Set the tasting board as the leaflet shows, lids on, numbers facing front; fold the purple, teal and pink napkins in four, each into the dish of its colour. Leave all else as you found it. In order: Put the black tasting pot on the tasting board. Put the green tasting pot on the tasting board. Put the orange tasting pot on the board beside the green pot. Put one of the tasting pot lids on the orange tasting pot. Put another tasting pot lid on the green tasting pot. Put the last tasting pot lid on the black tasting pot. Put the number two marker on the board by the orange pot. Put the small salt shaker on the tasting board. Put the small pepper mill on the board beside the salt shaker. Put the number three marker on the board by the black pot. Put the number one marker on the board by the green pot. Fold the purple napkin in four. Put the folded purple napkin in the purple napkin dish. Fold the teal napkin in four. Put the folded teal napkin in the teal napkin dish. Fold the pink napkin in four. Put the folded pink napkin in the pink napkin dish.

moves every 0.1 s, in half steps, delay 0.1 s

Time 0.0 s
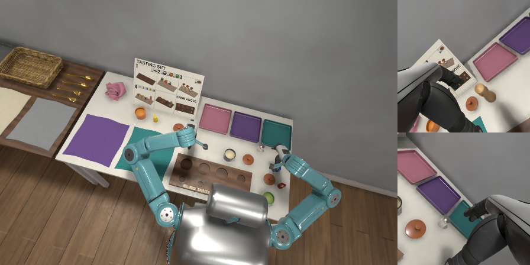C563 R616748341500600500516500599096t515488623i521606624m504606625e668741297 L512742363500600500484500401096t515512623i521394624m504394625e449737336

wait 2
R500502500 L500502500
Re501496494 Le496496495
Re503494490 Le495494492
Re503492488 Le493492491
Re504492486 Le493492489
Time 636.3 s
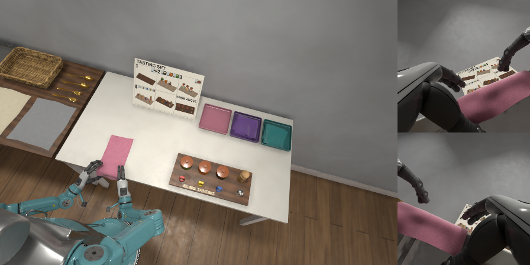C563 R416810332469547583510415552084t515497625i521597626m504596625e473755264 L388810337561547564490585448085t515503625i521404626m504403625e300771270

R501494514e499496509 L503496511t500493500i500504500m500502500
R503498506e500498504 L501498505t500490501i500506501m500503501
Re499500502 Lt500502499i500498500m500499500
R500500500 L500500500m500498500
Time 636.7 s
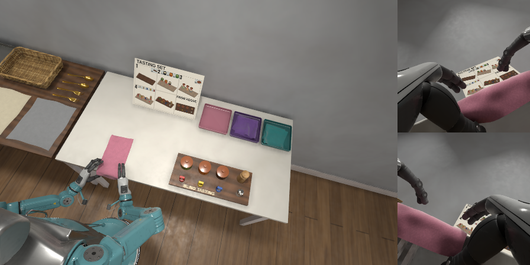C563 R417809334469547583510415552085t515497625i521597626m504597625e473754266 L388809339561547564490585448074t515496626i521409626m504406625e301771272

hold
hold
hold
R499500495 L499498495t500498500i500499500
R499498490t500504500i500497500m500498500 L498498492497500501500t500494501i500502500m500502500
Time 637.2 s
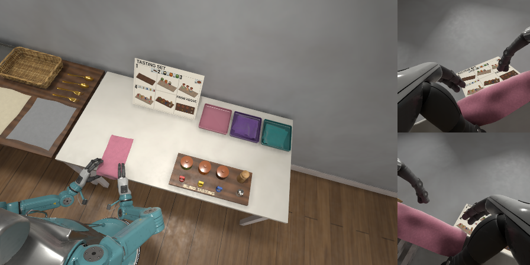C563 R417809334469547582510415552085t515497625i521597626m504597625e473754266 L388809339561547564490585448084t515503624i521404626m504403625e301770272

R497498485499500502500t500501500i500498500 L498498487t500498500i500501500
R499498483497500501500t500502500 L498498487497500501500t500496500
R499496483496500500500t500510501i500493501m500495500 L496494486497500501500t500488501i500506501m500504500
R497494485495500501500t500503500i500496500m500495500 L496492486495500501500t500496500i500503500m500505500
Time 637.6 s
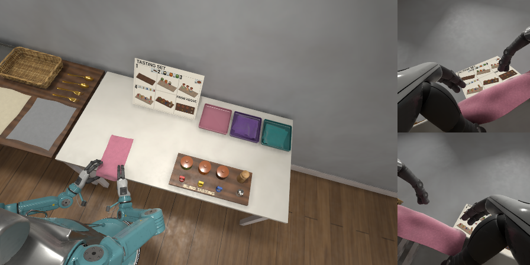C563 R416809331468548582511416553081t515499625i521595626m504595625e474754265 L388809336560548564489584447079t515499624i521405626m504405625e299770270

R496492484495500501500t500502499m500495500 L497492485495500501500t500497500m500505500
R496490484495500501500t500502499i500497499m500495500 L498490487495500501500t500500499i500503499m500505500
R497490485495500501500t500507499m500495500 L498490487493500500500t500498499i500508499m500505500
R499490486492500502500t500506500i500494500m500493500 L498488487493500500500t500495500i500510500m500507500
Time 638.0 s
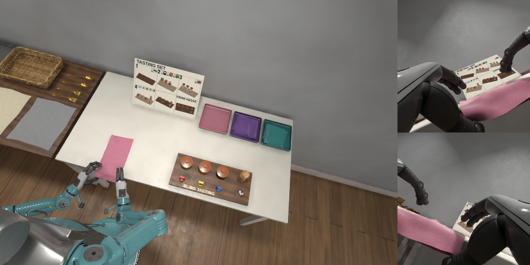C563 R415807328468551580511418556071t515504624i521590626m504589625e477753264 L387807333560551562488582443069t515493625i521409626m504411625e296770267

R496488486492500502500t500505500i500495500 L498488487492500502500i500510500m500506500
R498484487492500502500t500505500i500492500m500493500 L497486489492500502500t500495500i500505500m500507500e489500475
R498486492495500501500i500495500 L499488490493500500500t500496500i500505500m500505500
R500492493495500501500t500504500i500495500m500495500 L500490493496500500500i500504500m500505500
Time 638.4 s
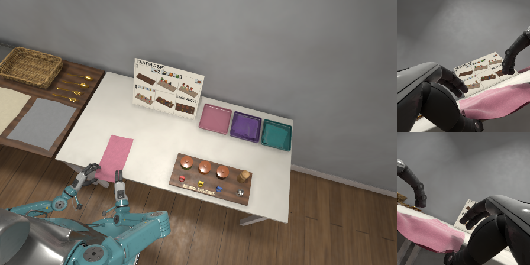C563 R415805325468555577512422561057t515511624i521583625m504582625e480751263 L387805331559555558488578439054t515488625i521420625m504418625e294770263

Rt500504500i500495500m500495500 L499494497t500496500m500505500
R498498499t500504500 Lt500496500
Rt500501500i500499500m500499500 Lt500499500i500502500m500501500
Rt500507499i500496499m500498499 Lt500494499i500506499m500502499
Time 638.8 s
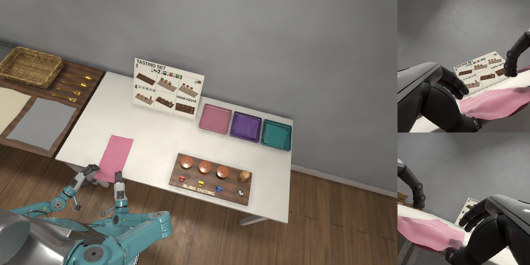C563 R415804324467557576513423563046t515516624i521577625m504576625e482750262 L387803330559557557488577437045t515484624i521424625m504424625e293770261

Rt500501500i500499500m500499500 Lt500499500i500501500m500501500
Rt500502500i500498500 Lt500495500i500503500m500502500
R500502504t500504500i500496500m500497500 L501502503t500500501i500497500m500500501
R498504508t500501500i500499500m500499500 L500502507i500499500
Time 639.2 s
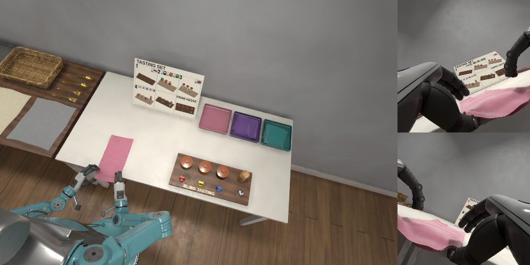C563 R415803324467557576513423563041t515519624i521575625m504575625e482750262 L387803330559557557488577437040t515481624i521427625m504426625e293770261

R497504510i500501500 L502502508t500501500i500498500
R496502507t500498500m500501500 L501502505
hold
hold
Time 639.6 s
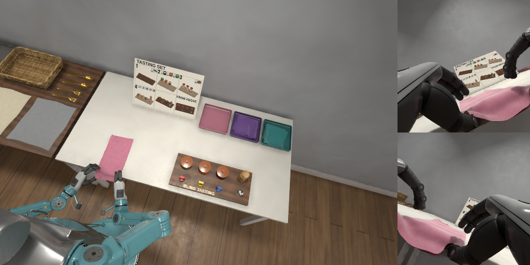C563 R414804325467557576513423563039t515520624i521574625m504574625e481750263 L387804331559556557488577437040t515481625i521426625m504425626e294770262

hold
R500502496t500505500i500496500m500495500 L499502497t500495500i500505500m500505500
R500504493t500507500i500493500m500493500 L499504495i500507500m500506500
R501506491t500501500i500498500m500499500 L498506492t500495500i500505500m500506500
R500506493t500505500i500497500m500499500e496500502 L498506492t500494500i500506500m500507499
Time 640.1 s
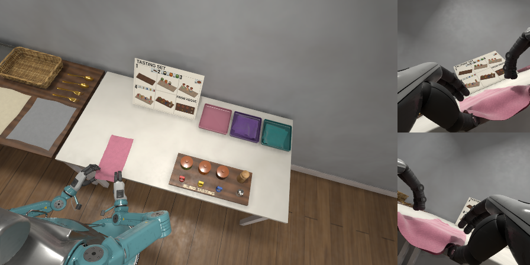C563 R414805325467557576513423563033t515523624i521571625m504570625e480751263 L387804331559556557488577437034t515478624i521429625m504429626e294770262

R500506493t500500501m500498500 L498506492t500489500i500505500m500506500
R498504492t500503500i500496500m500495500 L500506493t500496500m500506500
R499506490t500504500i500496500 L500506493t500496500i500505500m500505500
R500504493t500505500i500496500m500495500 L500504493t500496500i500505500m500506500
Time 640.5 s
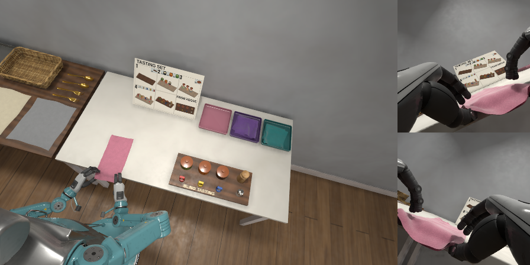C563 R414806323467557576513423563028t515525625i521568625m504568625e480751263 L386806329559557557488577437018t515469625i521436625m504436626e293770261

R500504496i500496500m500495500 L499504495i500505500m500506500
Rt500504500i500496500 L499502497t500495500i500505500m500505500
R498500499t500504500i500496500m500495500 Lt500495500i500505500m500506500
Rt500505500i500495500m500495500 Lt500495500i500505500m500506500
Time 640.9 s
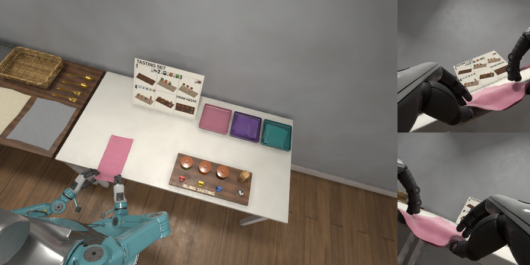C563 R414807322467557576513423563018t515530625i521563625m504562625e480751262 L386806328559556557488577437009t515465625i521441625m504443626e293770261

Rt500505500i500495500m500495500 Lt500495500i500506500m500506500
Rt500505500i500495500m500495500 Lt500495500i500506500m500506500
Rt499505500i500495500m500495500 Lt500494500i500506499m500506499
Rt499505500i500495500m500495500 Lt500492499i500507498
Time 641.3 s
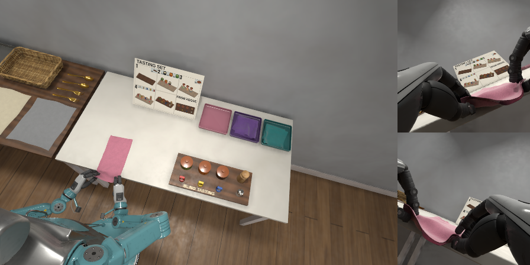C563 R414806322467557576513423563007t516535625i521558625m504556625e480751262 L386806328559557557488577437000t515462625i521447626m504449626e293770261

Rt500505500i500495500m500495500 Lt500492498
Rt500505500i500495500m500495500 Lt501483494i499511496m500506497
Rt500507499i500494499m500494499 Lt502475489i498517493m501509495
Rt500506499i500493498m500496499 Lt502472487i497519491m501510494
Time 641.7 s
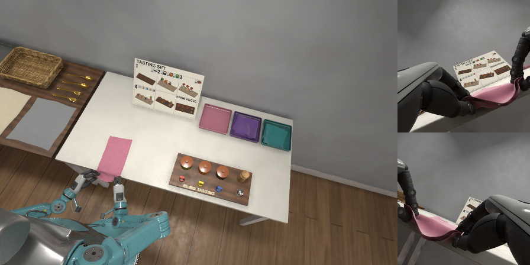C563 R414806322467557576513423563000t515538625i521554626m504552626e480751262 L386806328559557557488577437000t515461626i522448626m504451627e293770261

Rt501515495i499490496m500495497 Li498519492
Rt502524491i499485494m501491495
Rt503530487i498482492m501489494
Lt502472488
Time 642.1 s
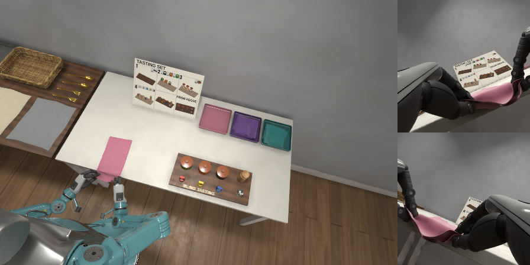C563 R414806322467557576513423563000t515538626i522552626m504552627e480751262 L386806328559557557488577437000t516461625i522450625m505452626e293770261

Rt502529488
hold
hold
hold
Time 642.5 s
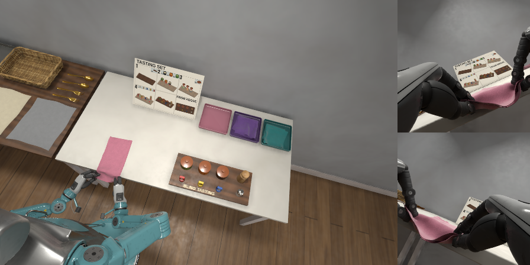C563 R414806322467557576513423563000t515539626i522552626m504552627e480751262 L386806328559557557488577437000t516461625i523450625m505452626e293770261

hold
hold
hold
R500500500
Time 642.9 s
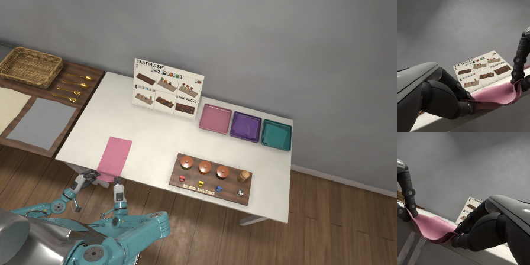C563 R414806322467557576513423563000t515538626i522552626m504551626e480751262 L386806328559557557488577437000t516461625i523450625m505452626e293770261

hold
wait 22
R501492503 L501490503497500501500
R501480505497500501500 L501480505496500502500
R502470508495500501500 L502472508495500501500
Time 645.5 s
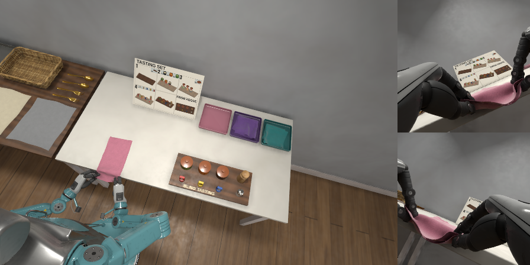C563 R414806322467557576513423563000t515538626i522552626m504551626e480751262 L386806328559557557487576437000t516461625i523450625m505452626e293769260

R503466511493500500500 L501468510493500500500
R501466514493500500500 L501464514493500500500
R503464518492500502500e520472514 L503464518492500502500
R505462526491500504500 L505462526492500502500
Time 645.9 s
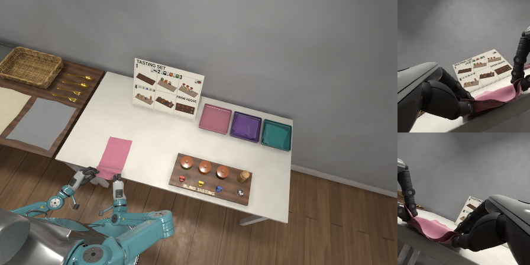C563 R414799324467560573513426566000t515538626i522552626m504551626e484747263 L387799330559560554487573433000t516461625i523450625m505452626e292769258

R508456537489500503500 L506456536490500501500
R509454545487500502500 L507452544489500503500
R510452550487500502500 L508450549487500502500
R509450552487500502500e516452524 L509452552486502504500
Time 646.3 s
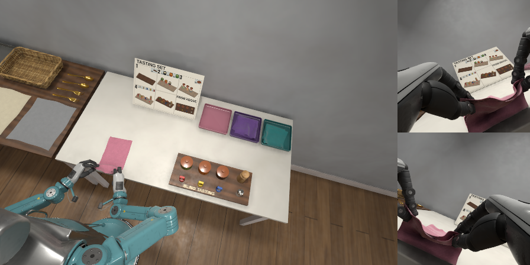C563 R415791331466565568515432572000t515538626i522552626m504551626e489740266 L388790337558565550486568428000t516461625i523450625m505452626e293770261

R511450553486500504500e513450526 L509452552486502504500
R511452553486500504500e512452523 L507452551486500504500
R511450553486500504500e508454521 L507452551486500504500
R509448552487502502500e507452523 L509452552486502504500
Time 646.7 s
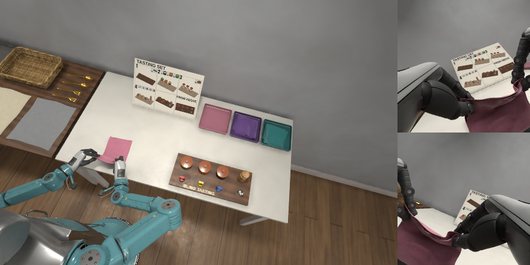C563 R417781342465571561516440578000t515538626i522552626m504551626e492730271 L390780348557570543484560422000t516461625i523450625m505452626e292766279

R510448550487502502500e506450522 L509452552485502503500
R508450549486502504500e504448521 L508450549486500504500
R511448548488502505500e501446522 L508448549486500504500
R511448548489500503500 L510448550487502502500
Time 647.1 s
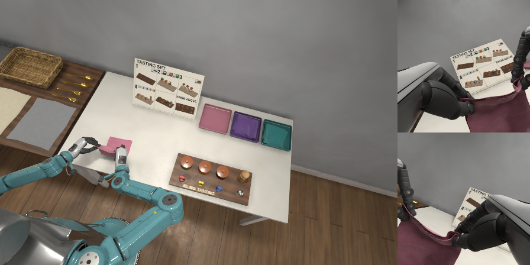C563 R419770352464576554518448584000t515538626i522552626m504551626e493719276 L391770358555576535482552416000t516461625i523450625m505452626e293759295

R511448548487500502500 L510448550487502502500
R508448549487502502500 L510446550487502502500
R511448548487502502500 L510446550488502505500
R511448548487502502500e485438521 L510448550488500505500
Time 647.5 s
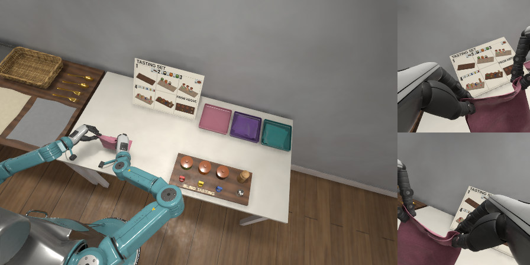C563 R421759362462579548520456588000t515538626i522552626m504551626e492708280 L393759369554579527480544412000t516461625i523450625m505452626e296750308

R510446546487502502500e484436519 L509448547487500502500
R509444540486502504500e485436514 L510442543487500502500
R508440537486502504500e481432512 L508438537487502502500
R509436531486502504500e478428510 L507436532486502504500
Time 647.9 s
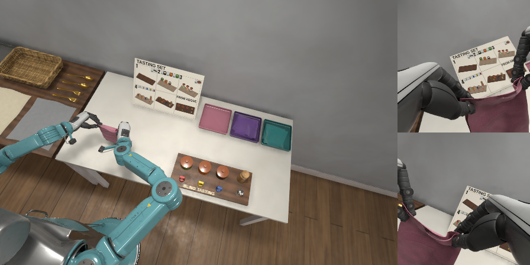C563 R423748372461583541521465591000t515538626i522552626m504551626e489695284 L395748378553583519479535409000t516461625i523450625m505452626e301740318

R506432525489500503500e477426503 L505434526488500505500e516468521
R507434520489500503500 L506434522489500503500e523446532
R507440520487502502500 L507440520488500505500e521442531
R504454516490502501500 L504450516491500504500
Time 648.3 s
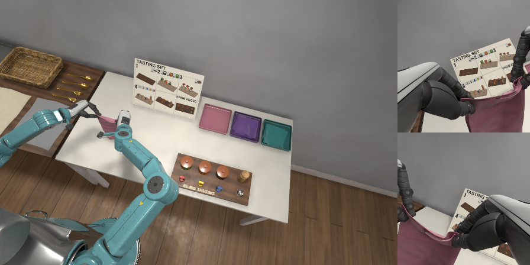C563 R425735377459585533522474594000t515538626i522552626m504551626e484680285 L397735384551585511477526406000t516460625i523450626m505452626e306730325

R502470508495500501500 L504470509495500501500
R502486504 L501486505
hold
hold
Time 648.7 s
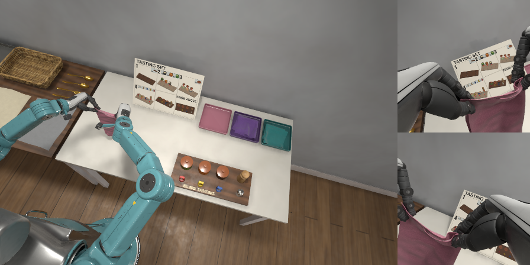C563 R425727379459586529523479595000t515538626i522552626m504551626e481673285 L397727386550586507477521405000t516460625i523450626m505452626e309723328

hold
L500500500498500499500
hold
hold
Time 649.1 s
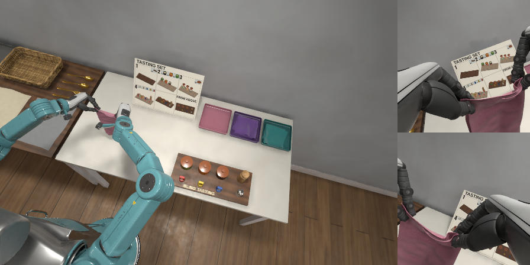C563 R425727379459586530523478595000t515538626i522552626m504551626e481673285 L397727386550586507477521405000t516460625i523450626m505452626e309723328

hold
hold
hold
hold
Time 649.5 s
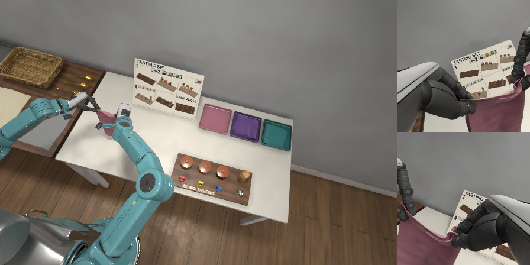C563 R425728379459586530523478595000t515538626i522552626m504551626e481673285 L397727386550586507477521405000t516460625i523450626m505452626e309723328

hold
hold
hold
hold
hold
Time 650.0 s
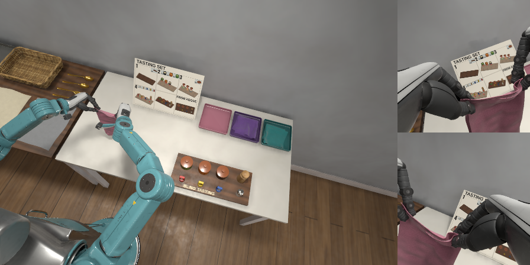C563 R425728379459586530523479595000t515538626i522552626m504551626e481673285 L397727386550586507477521405000t516460625i523450626m505452626e309723328

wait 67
R500498500 L500498500
hold
R500496500e501502498 L500498500e501506505
Re501508498 Le503512511
Re502512497 L500498500e504516514
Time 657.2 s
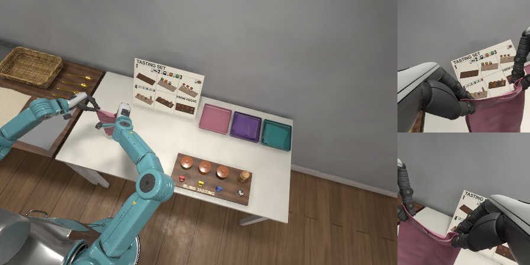C563 R425727379459586530523478595000t516538626i522552626m504550626e481673285 L397727386550586507477521405000t516460625i523450626m505452626e310724328

R500498500e502512497 Le505518515
Re502516497 Le505520515
Re504518498 Le507520516
Re504518498 L500500500e507518516
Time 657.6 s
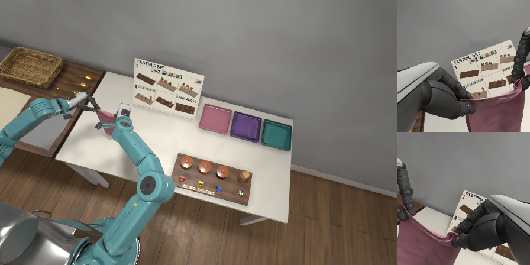C563 R425727379459586530523478595000t516538626i522552626m504550626e481676284 L397727386550586507477521405000t516460625i523450626m505452626e310728331

R500500500e504518498 Le505518515
Re503516499 L500500500e505514512
R500502500e502514501 L500500500e504512509
R500502500e500508500 Le503508506
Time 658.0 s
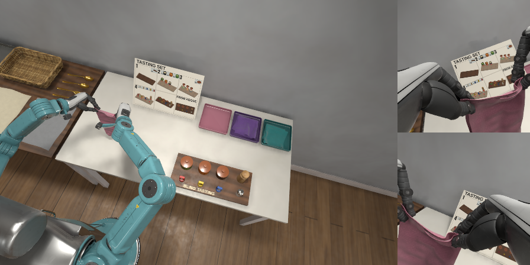C563 R425727379459586530523479595000t516538626i522552626m504550626e482680283 L397727386550586507477521405000t516460625i523450626m505452626e312732334

Re500504500
hold
hold
R500500500
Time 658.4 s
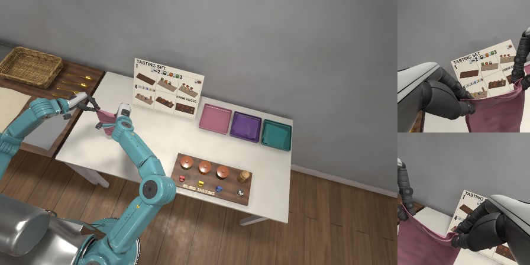C563 R425727379459586530523478595000t516538626i522552626m504550626e482681283 L397727386550586507477521405000t516460625i523450626m505452626e312732335

hold
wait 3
B501498500
B503494500
B506487500
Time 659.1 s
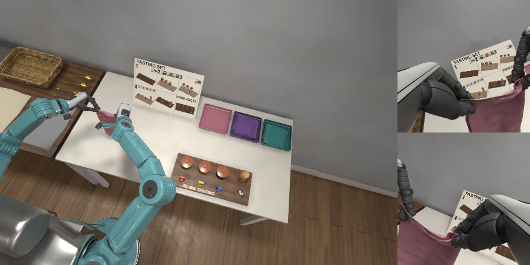C563 R425727379459586530523478595000t516538626i522552626m504550626e482681283 L397727386550586507477521405000t516460625i523450626m505452626e312733335

B510480500
B513473500
B516467501
B518462501
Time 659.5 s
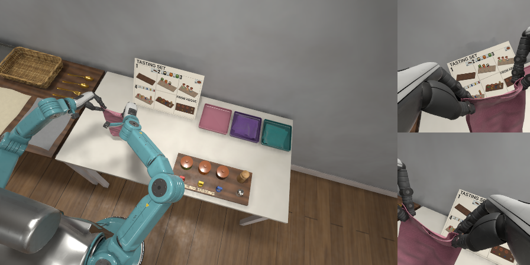C563 R434727381459586530523478595000t516538626i522552626m504550626e491681285 L406727388550586507477521405000t516460625i523450626m505452626e321733337

B521456501
B523451500
B525447501
B527444501
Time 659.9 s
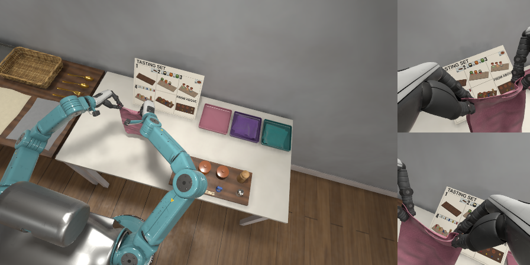C563 R454727386459586529523478595000t516538626i522552626m504550626e512681290 L426727392550586507477521405000t516460625i523450626m505452626e341733341

B528441501
B529439501
B530438501
B530437500
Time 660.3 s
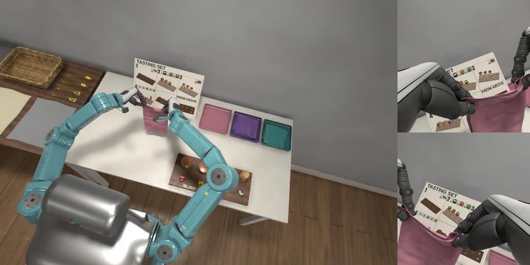C563 R482727392459586529523479595000t516538626i522552626m504550626e539681296 L454727398550586507478521405000t516460625i523450626m505452626e369733347

B530436500
B530437501
B530439501
B528441501
